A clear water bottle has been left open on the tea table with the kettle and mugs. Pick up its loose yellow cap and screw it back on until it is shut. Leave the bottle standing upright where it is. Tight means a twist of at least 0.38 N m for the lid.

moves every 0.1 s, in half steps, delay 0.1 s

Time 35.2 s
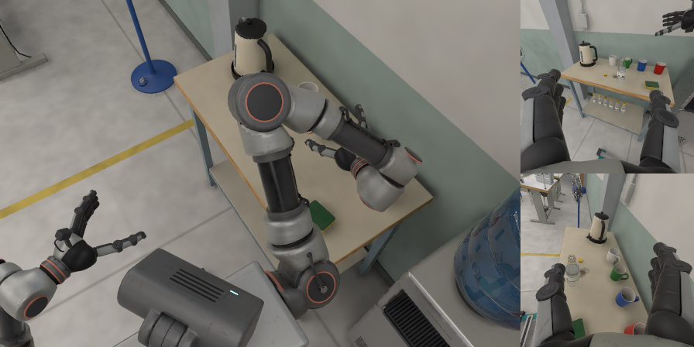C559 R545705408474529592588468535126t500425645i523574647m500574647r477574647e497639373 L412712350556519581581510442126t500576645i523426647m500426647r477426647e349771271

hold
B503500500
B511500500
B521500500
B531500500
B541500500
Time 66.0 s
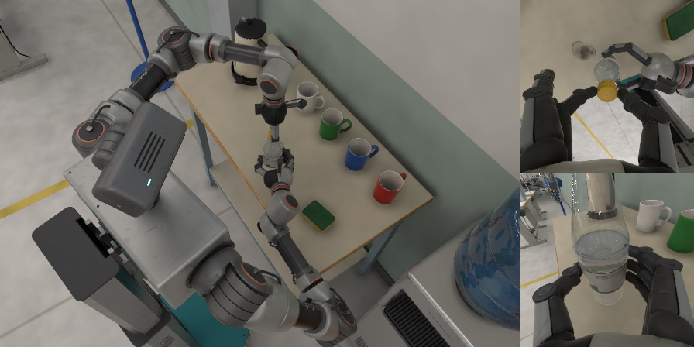C559 R507781437489527596599500511061t500456645i523534646m500535647r477534646e543779304 L506748439500600500509500400029t500524644i523419644m500478646r477415642e437703482

R502498480t500498500i500502500m500502500r500503500 L498478500t500503500i500499499m500498500r500498499
R505496461t500492500i500513500m500512500r500511500 L494460497t500510500i500490494m500490500r500493495
R507494443t500487500i500518500m500516500r500516500 L488442495502500498500t500516501i500487492m500484501r500491494
R508488425t500483500i500520500m500519500r500519500 L475434490507500485500t500519501i500487491m500481501r500488491
R509478415t500483500i500519500m500518500r500519500 L461432485510500473500i500489492m500485500r500489491
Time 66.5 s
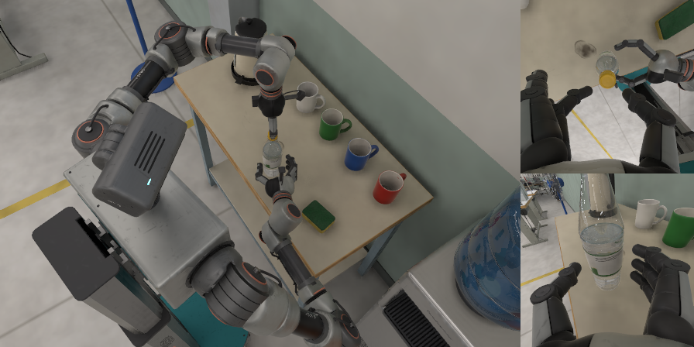C559 R508780427489527596599500512082t500448645i523548647m500548647r477547647e544778296 L504738438503600501509501400050t500535645i523409639m500467646r477408638e436699483

R507468419t500481500i500514500m500515500r500518500e520462422 L448440480510500471500t500509500i500491493r500492493
R506464431i500516500m500518499r500515500 L442454481510500473500i500493494m500495500r500493494
R508466447i500509501r500509501 L446470482508500477500r500493494
R507470461t500495500i500508500r500508500 L455480486505500484500r500496496
R504478476t500496500i500504500m500502500 L469488488503500490500t500501500r500497497e472486506
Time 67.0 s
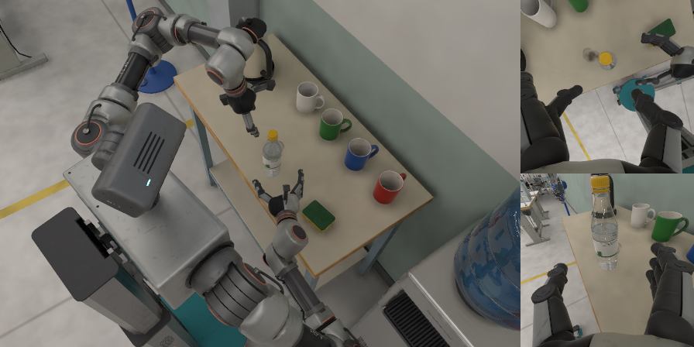C559 R510771408489527596599500512126t500428645i523571647m500573646r477571647e548768276 L491725433528595510510508401074t500546645i523399630m500455647r477399631e422691487

R503486486 L481496493502500494500
R502492494 L490498497
hold
hold
hold
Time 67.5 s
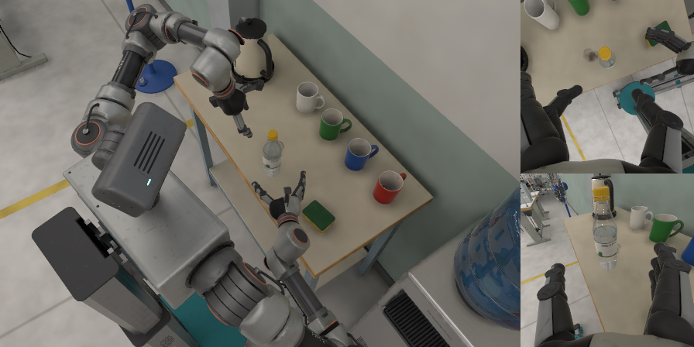C559 R511768405489527596599500512126t500424645i523574647m500574646r477575647e549765273 L487723432533594511510508401075t500547645i523398629m500455647r477397629e418689488

hold
hold
hold
hold
hold
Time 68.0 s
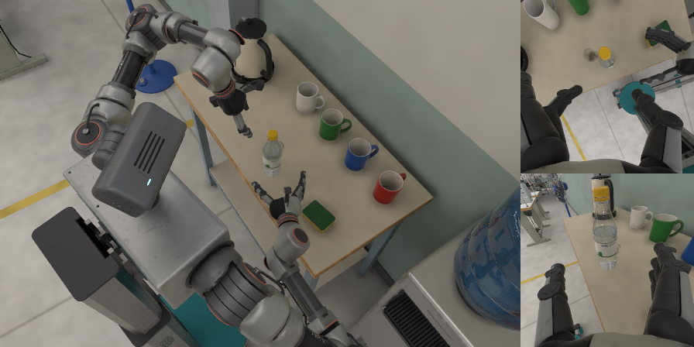C559 R511768405489527596599500512126t500424645i523574647m500574646r477575647e549765273 L487723432532594511510508401075t500547645i523398629m500455647r477397629e418689488

hold
hold
hold
hold
hold
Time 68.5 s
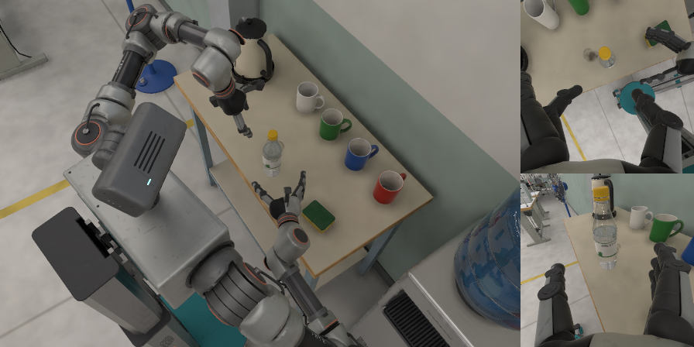C559 R511768405489527596599500512126t500424645i523574647m500574646r477575647e549765273 L487723432532594511510508401075t500547645i523398629m500455647r477397629e418689488

done
